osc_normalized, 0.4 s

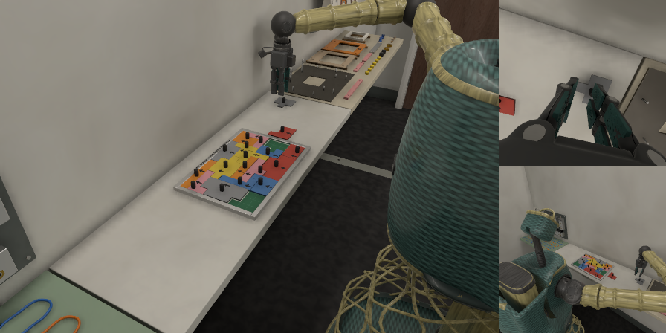R 638 -473 72, 0 1 -100, -12 -99 -1, 28. Camera 242 836 657, 30 -76 -57, -93 -37 1

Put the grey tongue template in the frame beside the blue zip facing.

[0.020, -0.134, -0.100, 0.000, 0.000, 0.000, 0.51]
